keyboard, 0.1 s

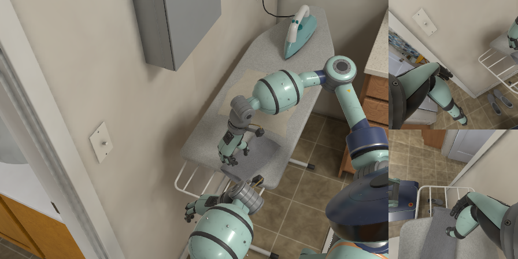R 59 1133 898, 36 91 22, -83 42 -37, 30, tips 15 24 124, 21 69 125, 4 69 125, -13 70 121. L -36 1036 608, 0 100 0, 89 0 -46, 96, tips 15 12 123, 21 -106 124, 4 -106 125, -13 -107 122. Camera 2097, -6 74 67, 100 8 0

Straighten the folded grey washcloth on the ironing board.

R> a3 f2 s2 q4 l1
